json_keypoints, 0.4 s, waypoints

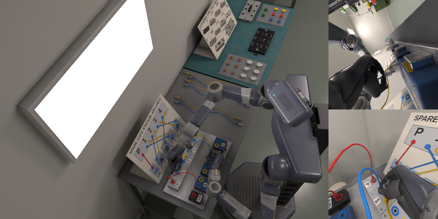R 552 150 96, -17 56 -81, 96 28 -1, 0, tips 15 35 124, 16 56 125, 7 44 66, -10 42 58, -22 41 53. L 374 36 103, 58 -78 -24, 78 61 -11, 0, tips 17 -35 107, 19 -55 108, 6 -45 62, -10 -43 56, -22 -42 51. Base. Camera 369 759 1633, 16 -53 -83, -98 -14 -11
{"right": {"points": [572.7, 83.5, 193.0, 542.4, 147.6, 95.7, 561.6, 153.2, 95.5], "thumb": [14.8, 34.9, 124.1], "index": [16.3, 56.2, 125.4], "middle": [6.6, 43.8, 65.6], "ring": [-9.9, 42.0, 58.4], "little": [-22.0, 41.2, 53.3]}, "left": {"points": [305.0, 130.0, 132.2, 382.0, 42.6, 101.8, 366.3, 30.3, 103.9], "thumb": [16.6, -35.3, 106.6], "index": [18.6, -55.0, 108.5], "middle": [6.5, -45.1, 62.3], "ring": [-9.7, -43.3, 55.6], "little": [-22.1, -42.3, 50.7]}, "base": [0.0, 0.0, 0.000]}

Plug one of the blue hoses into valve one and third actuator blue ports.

{"right": {"points": [572.9, 83.9, 190.3, 542.6, 148.1, 93.0, 561.8, 153.6, 92.7], "thumb": [15.8, 42.1, 122.1], "index": [17.4, 49.3, 123.3], "middle": [6.6, 43.9, 65.8], "ring": [-9.9, 42.1, 57.9], "little": [-21.7, 41.2, 53.4]}, "left": {"points": [305.7, 131.1, 119.8, 382.6, 43.7, 89.0, 366.6, 31.2, 91.4], "thumb": [17.9, -42.6, 103.3], "index": [19.7, -47.6, 104.4], "middle": [6.5, -44.8, 62.5], "ring": [-9.8, -42.7, 55.7], "little": [-21.8, -42.4, 50.8]}, "base": [-0.2, -0.1, 0.000]}
